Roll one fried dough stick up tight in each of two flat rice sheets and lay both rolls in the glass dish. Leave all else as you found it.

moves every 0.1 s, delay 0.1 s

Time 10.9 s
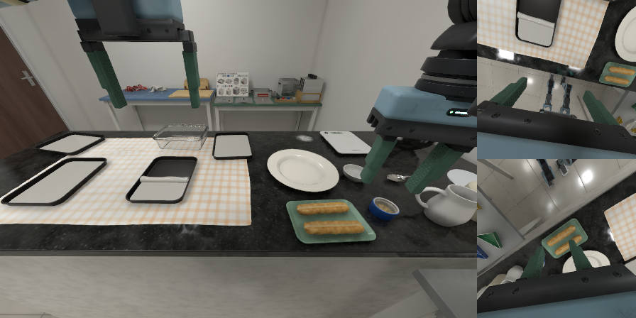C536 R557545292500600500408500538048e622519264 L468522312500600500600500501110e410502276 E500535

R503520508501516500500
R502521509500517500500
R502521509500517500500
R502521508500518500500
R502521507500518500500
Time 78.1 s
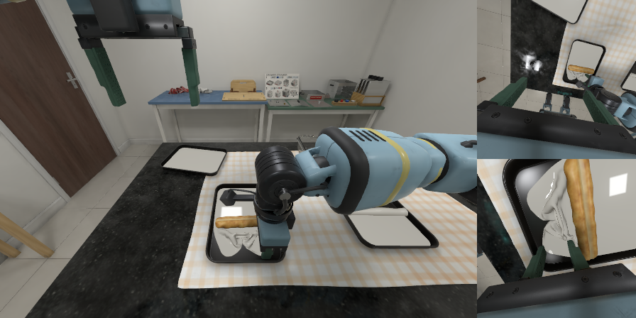C536 R515598296499600501499499600043e592534289 L468521312500600500600500501110e410502276 E500535

R501504500
hold
R501503500500500500497
hold
R500504500
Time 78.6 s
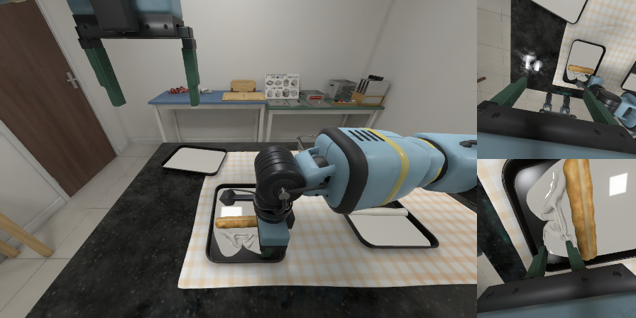C536 R515598296500600501499499600036e592534289 L468521312500600500600500500110e410502276 E500535

hold
R501504500499500499497
R501504501499500499496
hold
hold
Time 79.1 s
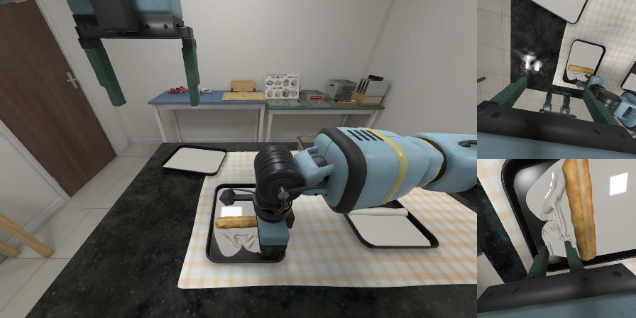C536 R515598296500600501499499600032e591534289 L468521312500600500600500500110e410502276 E500535

R500503500500500500497
hold
R500504500
hold
R501504500499500500497
R501504501499500500508
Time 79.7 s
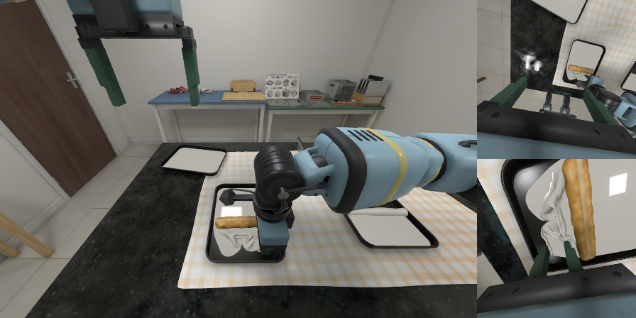C536 R515598296500600501499499600029e591534289 L468521312500600500600500500110e410502276 E500535

R500504500500500500497
R500504500
hold
R501503500
R501503500499500499497
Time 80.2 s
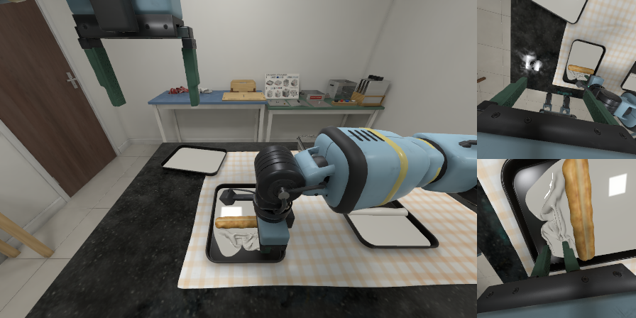C536 R515598296500600501499499600024e592535289 L468521312500600500600500500110e410502276 E500535

hold
R500504500499501500497
R500504501
R500504501500500500500
hold
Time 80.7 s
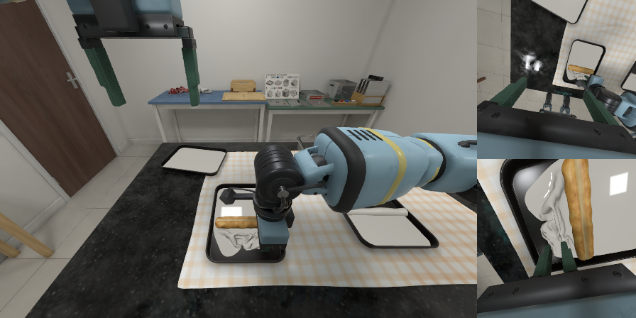C536 R515598297500600500499500600018e591535289 L468521312500600500600500500110e410502276 E500535

R501504500500500500497
R501503500499500500496
hold
R500504500
hold
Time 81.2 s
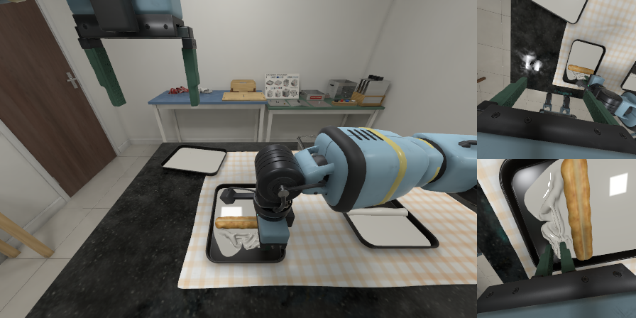C536 R515598297500600500499500600014e592535289 L468521312500600500600500500110e410502276 E500535

hold
hold
R500504500500500500505
hold
R501504499500500499497
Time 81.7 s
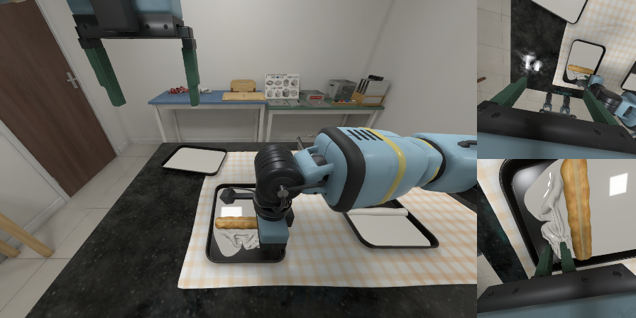C536 R515598297500600501499499600019e591535289 L468521312500600500600500500110e410502276 E500535

hold
R500504500499500500500
hold
hold
hold
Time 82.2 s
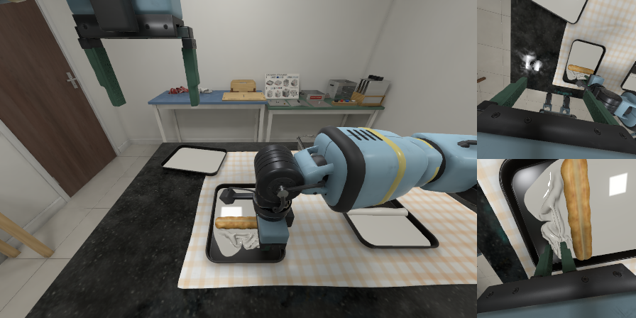C536 R515598297500600501499499600016e591535289 L468521312500600500600500500110e410502276 E500535

R501504499500500500497
R501504499500500500496
hold
R500504500499500499497
hold
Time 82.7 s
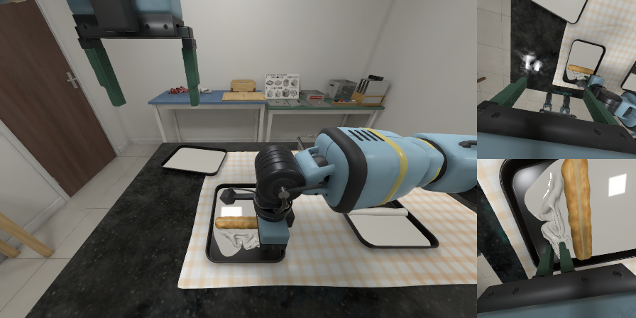C536 R515598297500600501499499600010e592535289 L468521312500600500600500500110e410502276 E500535

hold
R501503499499500500497
hold
R500504500
hold
hold
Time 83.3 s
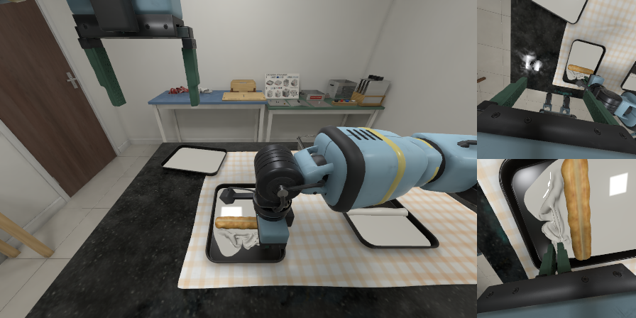C536 R515598297500600501499499600006e591535289 L468521312500600500600500500110e410502276 E500535

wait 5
R501503499500500501500 L500502499500504500460
L500503498500508500460
R501502500499500501500 L501504497500509500460
R501501500499501502500 L501505497500509499500
L501505496501510499500
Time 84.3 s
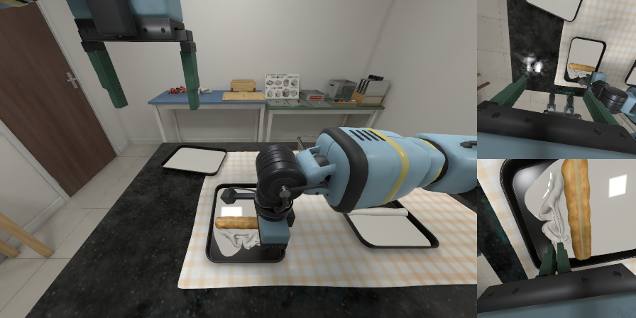C536 R515598297499600501499499600006e592535289 L468522311500600500600500491110e410503276 E500535

R501500500500500502500 L501506496501510500500
R501499499500500502500 L502507496500511500460
R501498499500500503500 L503507496500511499462e496503500
R500497499500500503500 L503508495500512499500
R500498499499500503500 L503510494500513500500
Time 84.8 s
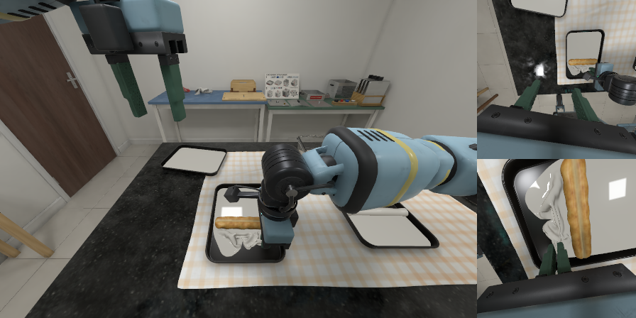C536 R516597297494600501499499600006e595536288 L469525309501600501596499472056e407505276 E500535

R501498499499500502500 L503512495501514500500
R501499499500500502500 L504513496501514499500
R501499499500500503500 L504514495500515499500e495503500
R501499500500501504500 L505516495500516500500e495499497
R501499500500500504500 L506517494501517500500
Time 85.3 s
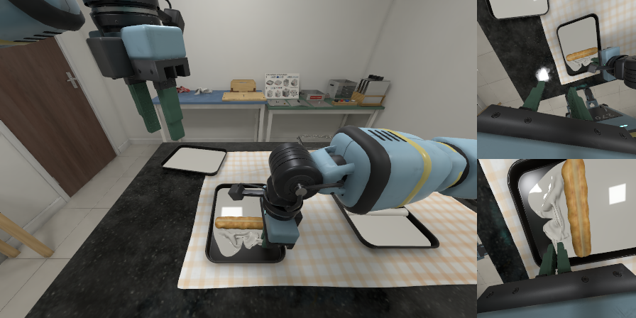C536 R516596296489599500499500600006e598537287 L471532306502600501585499447047e405509277 E500535

R501499499500500503500 L507519494500517499500
R501499499500500503500 L507521494500517499500
R501499499499500503500 L507522494501517499500
R501499499499500504500 L508522494501518499500
R501499500500500504500 L509524494500518500500e500511505
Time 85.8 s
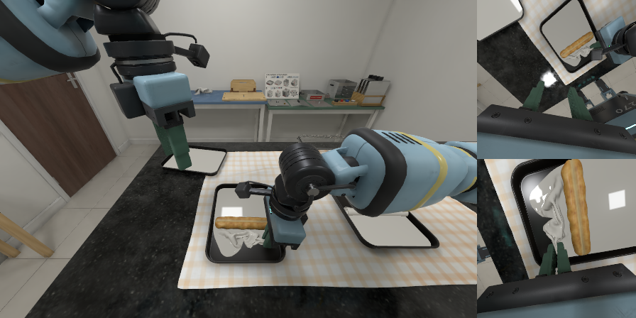C536 R517596296483599500499500600006e602538285 L474542303504600502564499423047e403514279 E500535

R501500500500500503500 L510524495500518500500
R501500499500500503500 L510523495501518499500
R501500499500500504500 L509523496501518499500
R501500499500500504500 L507525497501517499500
R501500500500500503500 L508524496500516499500
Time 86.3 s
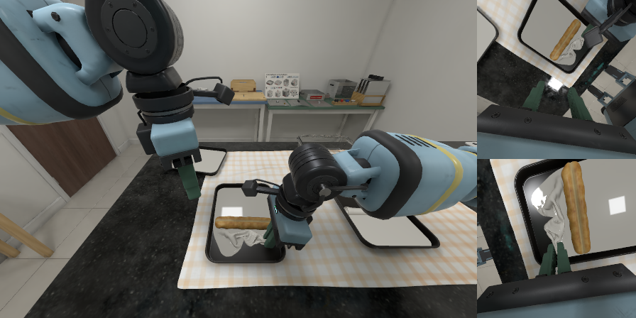C536 R517595296476597500500500600006e606540283 L479555300505600502534500406047e404521283 E500535

R502500500500500503500 L508522495500516499500
R502499500500500503500 L508522495501516500500
R502499500500500503500 L508522494501514500500
R501500500499500503500 L508521495500509500500e504508504
R501500499499500503500 L508521496500504501500
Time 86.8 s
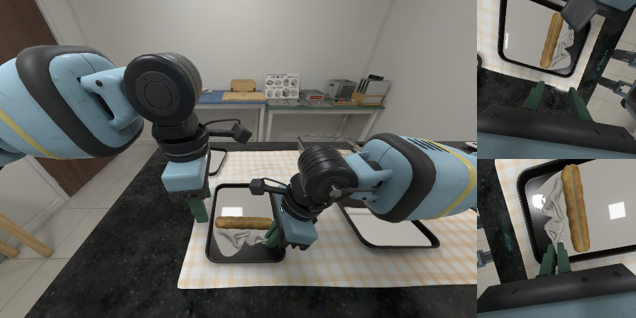C536 R518595296470596500499500600006e610542281 L484568297506600501504501400047e405529286 E500535

R501499499500500502500 L509521498500501502500
R502500499500500502500 L510522499500500502500
R502500500500500502500 L510522499500499502500
R501500500500500502500 L509522498500499502500
R501499500500500502500 L509520497500500502500
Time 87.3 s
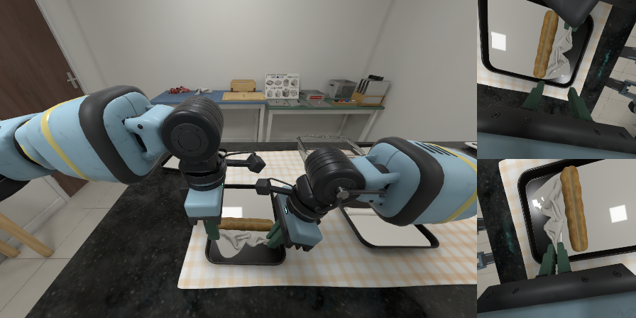C536 R519595296466594500499500600006e612543279 L489580296503600501501501400047e410534289 E500535

R502499500500500502500 L508518498
R501500499500500502500 L507518498500500501500
L506518498500500501500
R500500500500500501500 L503511499500500501500
hold
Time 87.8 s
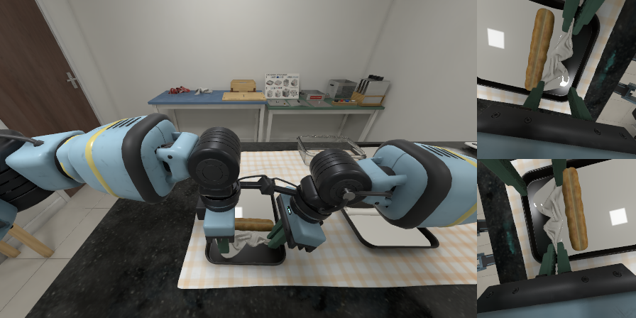C536 R519595296463593500499500600006e614544278 L493590295500600500501500400047e415539291 E500535

L500500500
hold
L500501500e500496499
L500503499
L500506499
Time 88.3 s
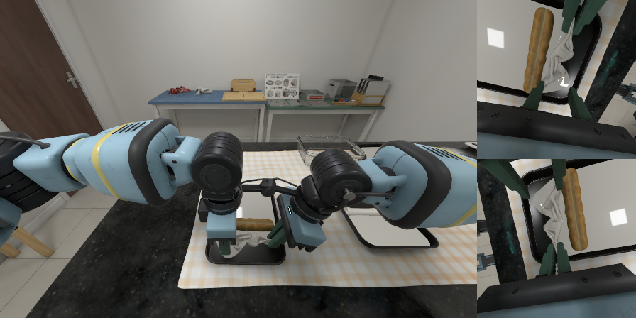C536 R519596296463593500499500600006e614545278 L493593296500600500501500400047e416540292 E500535

L500509498
L500508499
L500508499
L499507499
hold
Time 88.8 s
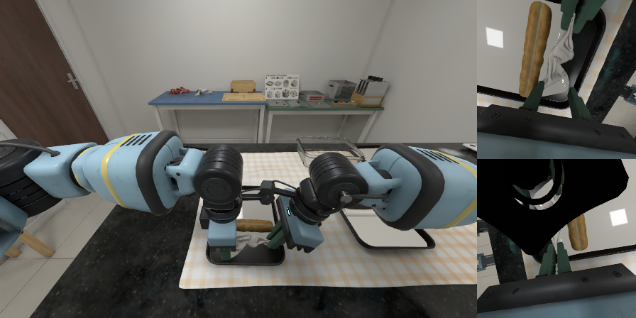C536 R519597296463593500499500600006e614545278 L493598295500600500501500400047e416543292 E500535

hold
L500500500
hold
L500501500
L500502500
L500502500
L499502500
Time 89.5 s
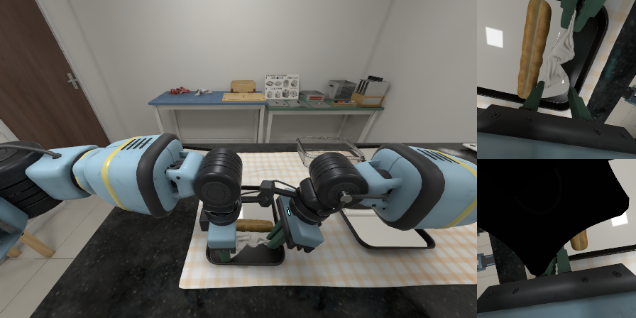C536 R519597296463593500499500600006e614545278 L493599295500600500501500400047e416543292 E500535

L499503501
L500503501
L500503500
L500503500
L500500500
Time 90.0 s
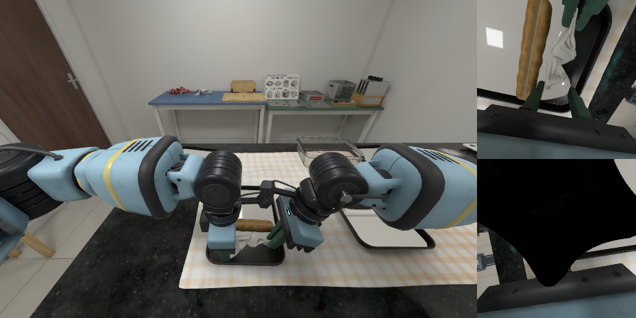C536 R519597296463593500499500600006e614545278 L492600295500600501501501400047e415544292 E500535

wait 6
L500501500
L500502500500500500496
L500503500
hold
L500503500499500500497
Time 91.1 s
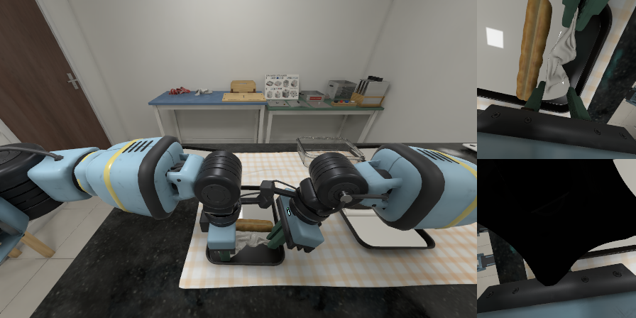C536 R519597296463593500499500600006e614545278 L492600296500600501501501400043e415544292 E500535

hold
hold
L500504500500500500497
hold
L499503500499500500497
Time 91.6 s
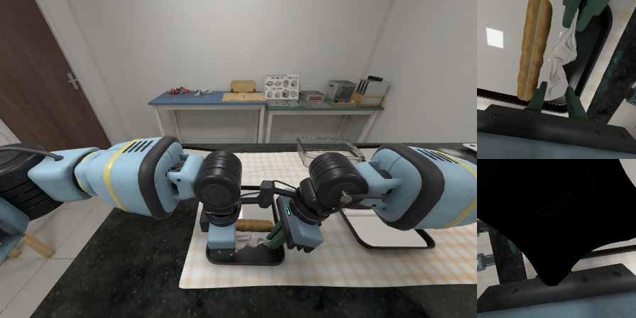C536 R519597296463593500499500600006e614545278 L493600296500600501501501400037e415544292 E500535

hold
hold
L500503500500500501500
hold
hold
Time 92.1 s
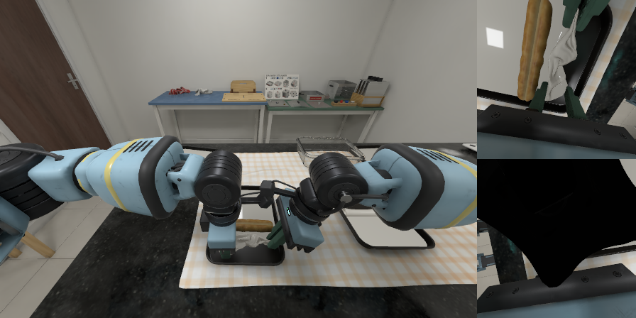C536 R519597296463593500499500600006e614545278 L493600296500600501501501400034e415544292 E500535

hold
L499504500
hold
L500503500
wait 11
L500504500
hold
hold
L499503500
hold
hold
hold
L500504500
hold
hold
L500503500
hold
hold
hold
hold
hold
hold
hold
hold
hold
L500504500
hold
hold
L499503500
hold
hold
hold
L500504500
hold
L500503500499500500496
hold
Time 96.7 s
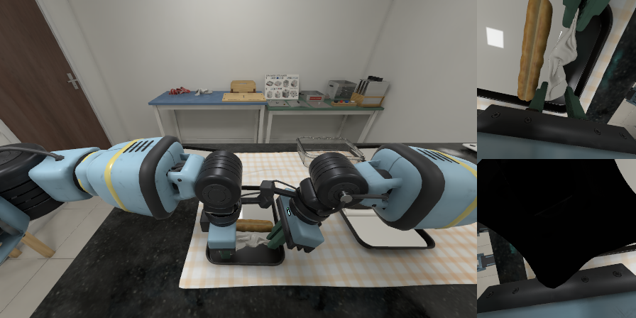C536 R519597296463593500499500600006e614545278 L493600296500600501501501400034e416544292 E500535

L500504501500500500497
hold
L499503500499500500497
hold
L500503500500500500497
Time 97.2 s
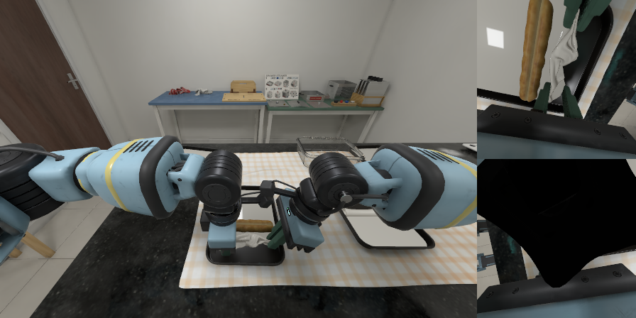C536 R519597296463593500499500600006e614545278 L493600296500600501501501400024e415544292 E500535

L500504500
hold
L499503500499500500497
L499503500499500500496
hold
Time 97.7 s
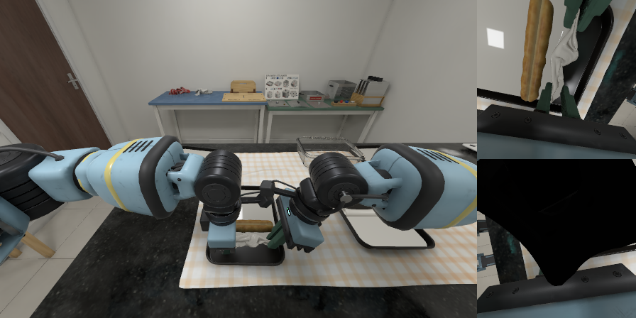C536 R519597296463593500499500600006e614545278 L493600296500600501501501400019e415544292 E500535

L500504500499500501497
hold
L500503500500500500497
hold
L499503500499500500497
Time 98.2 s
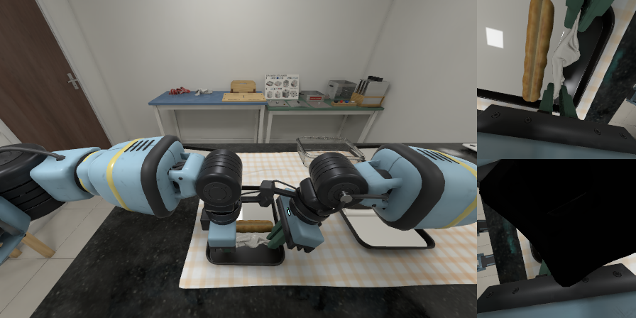C536 R519597296463593500499500600006e614545278 L493600296500600501501501400013e416544292 E500535

hold
L500504500500500500497
hold
L499503500
hold
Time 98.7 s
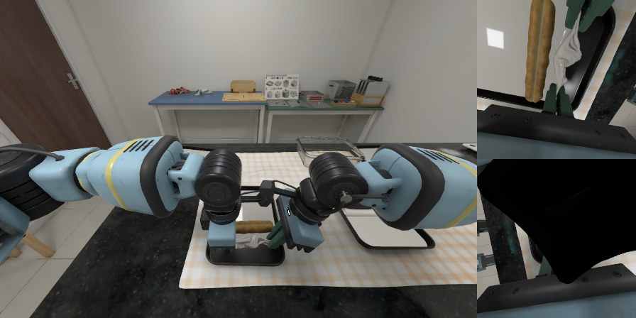C536 R519597296463593500499500600006e614545278 L493600297500600501501501400004e415544292 E500535

hold
L500504500
hold
hold
L499503500
hold
hold
hold
L500504500
hold
hold
L499503500
hold
hold
hold
hold
L500504500
hold
hold
L500503500
hold
hold
hold
hold
L499504500
hold
hold
L500503500
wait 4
L499504500
hold
hold
L500503500
hold
hold
hold
L499504500
hold
hold
L500503500
hold
hold
hold
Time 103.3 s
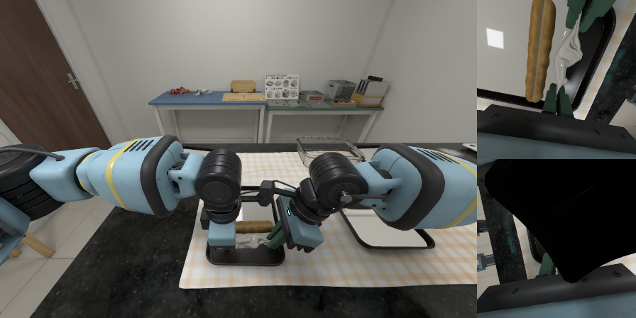C536 R519597296463593500499500600006e614545278 L493600297500600501501501400004e415545292 E500535

L499504500
hold
hold
L500503500
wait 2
R500499501 L499502500
R500499502500500499500 L498500501
R500498503 L498499501
R500498502500500498500 L499498501
R501498502 L499497501500500499500
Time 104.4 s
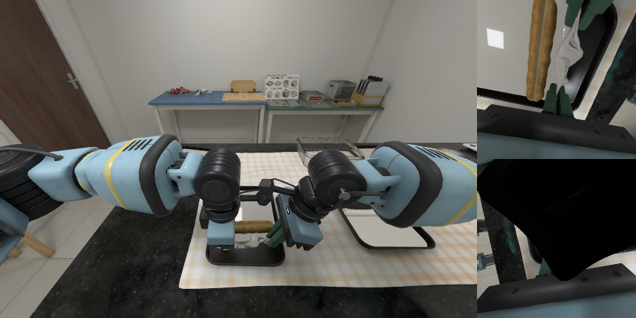C536 R519597297464593500499500600006e614545278 L492600297500600500501500400004e415544292 E500535

R501498502500500499500 L498496501
R501497502500500498500 L499496501499499499500
R501497502 L500496501
R501497503500500498500 L499496501500500499500
R501496503 L498496501
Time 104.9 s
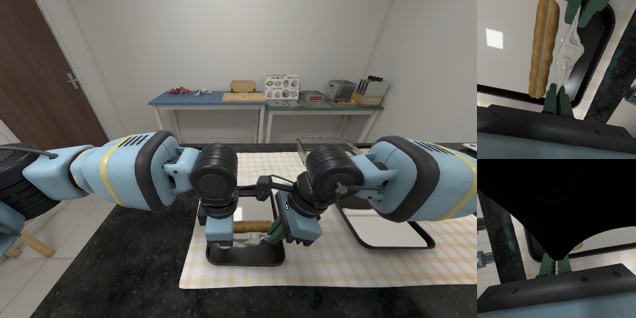C536 R520595298467594500499500600006e613544279 L492598298502600500502500400004e414544292 E500535

R500496502500500498500 L498496502500500499500
R500497503 L499496502
R500497504500500498500 L499495503500500499500
R501496505500500498500 L498495504500500498500
R500496504500500498500 L498495504500500498500
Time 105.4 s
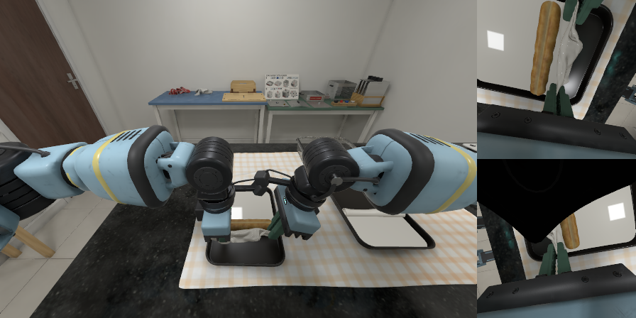C536 R520593300470595500499500600006e611542280 L491595299504600500501500400004e412543291 E500535

R500496504500500498500 L497495504500500498500
R501496504500500498500 L498495505500500498500
R501497505500500498500 L498496505500500498500
R500498505500500498500 L498497505500500498500
R500498504 L499497505500500498500
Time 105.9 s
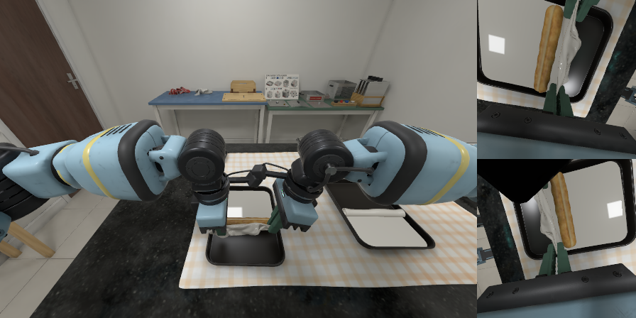C536 R520591303473596500499500600006e609540281 L490593302508600500501500400004e410543290 E500535

R500499504 L500497505
R501499505 L500498504500500499500
R500500505 L500498504
R500499505 L499499505
R500499505 L500499505
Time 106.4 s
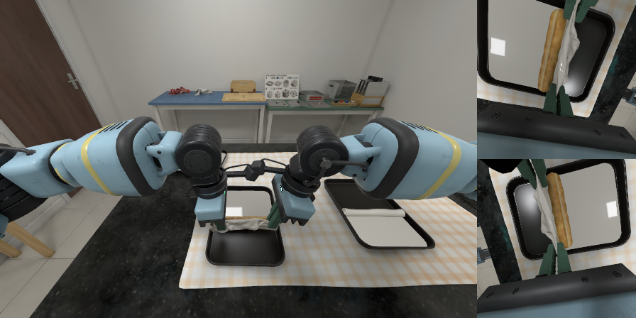C536 R520591305474596500499500600006e608540282 L490592304510599500501500400004e409543290 E500535

R500499505 L500498505
R500499504 L500498504
R500500503 L500498504
R500500503 L499499504
R500500503 L499499504
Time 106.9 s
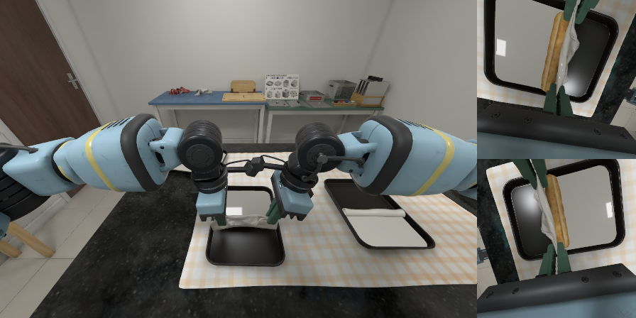C536 R520590307474596500499500600006e607540283 L490591307510599500501500400004e409543290 E500535

R500500503 L499499504
R500500503 L500499504
R500499503 L500500504
R500499503 L500500504
L500501503
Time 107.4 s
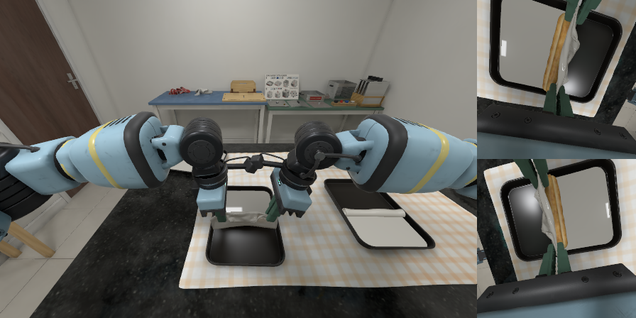C536 R520590309474596500499500600006e606540283 L490590309510599500501500400004e410543290 E500535

hold
hold
hold
R501501502 L500499501
R502501504 L500499503
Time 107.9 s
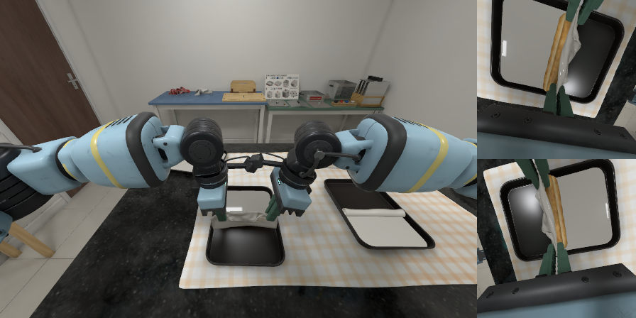C536 R520590309474596500499500600006e606540283 L490591309510600500501500400004e410543291 E500535

R501500504 L500499504
R500500503 L499500503
R500500503500500499500 L499500503
R500500503 L499500504
R500500504 L499500504
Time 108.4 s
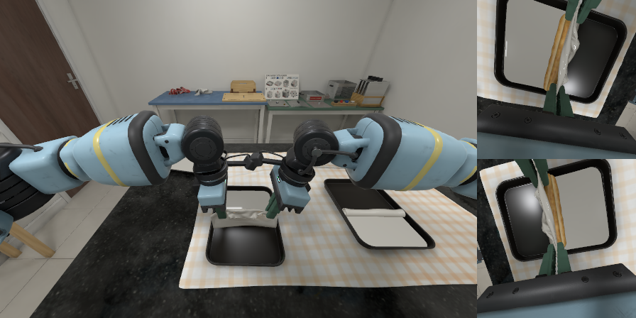C536 R520590311474597500499500600006e606540283 L490590311510599500501500400004e410543291 E500535

R501500504 L499500505
R501501504 L500500505
R501501505 L500500505
R500501506 L499500506
R500500506 L499500507e501497500
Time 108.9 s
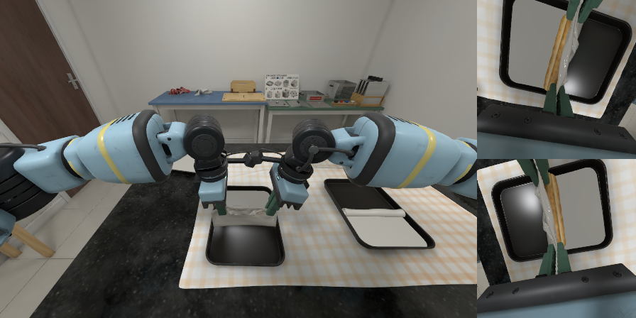C536 R520590314474597500499500600006e605540284 L489590314510600500501500400004e411543291 E500535

R500500506 L500499507
R501501506 L501499506
R501501507 L500501505
R500501507 L499501506
R500501506 L499500506
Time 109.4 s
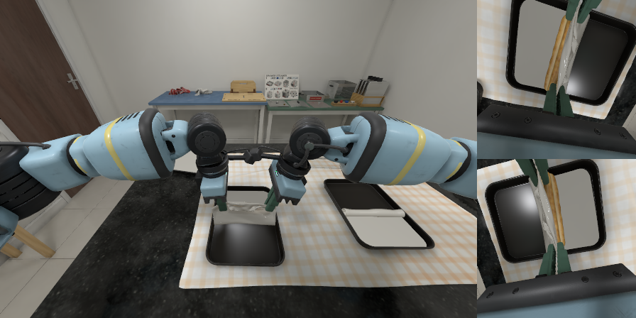C536 R520591317474597500499500600006e604541285 L490591317510599500501500400004e412543291 E500535

R501501506 L500500506
R501501505 L500500505
R500501505 L499500505
R500501505 L499501505
R500501505 L499501505
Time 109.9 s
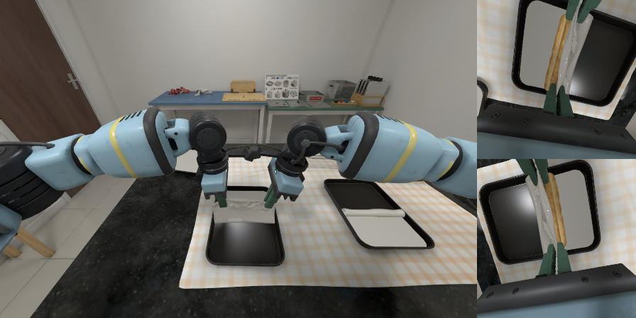C536 R520591320474597500499500600006e602542285 L489591320510600500501500400004e413543292 E500535

R501502504 L500501504
R501502504 L500501504
R501501504 L499501503
R501501503 L499501503
R500502503 L499502503
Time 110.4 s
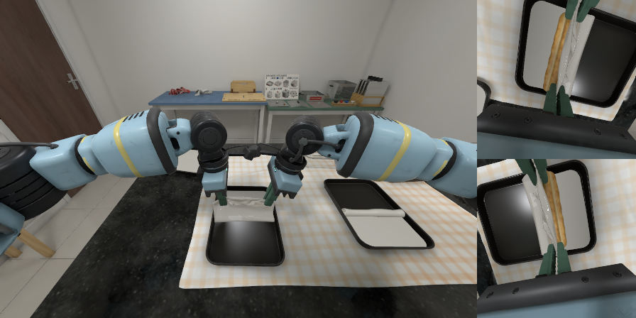C536 R520592323474597500499500600006e602542286 L489592322510599500501500400004e413544292 E500535

R500502503 L499502503
hold
hold
L500500500
hold
hold
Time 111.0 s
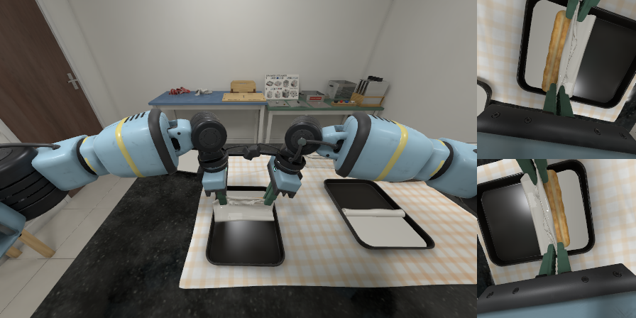C536 R520592323474597500499500600006e601542286 L489592323510599500501500400004e414544292 E500535

R499498501 L500498501
R498496501 L500496502
R498495501e497493501 L500495502500500499500
R499495500 L500495502
R499495501 L501495502
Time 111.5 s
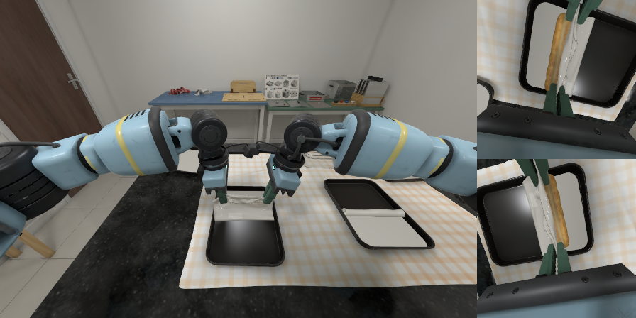C536 R519591324474597500499500600006e600541286 L489591324511599500501500400004e414544292 E500535

R498495502 L502495502
R498497503 L502498503
R499497503 L501499504
R499498503 L501499505
R500499504501500500500 L501499505e502496500
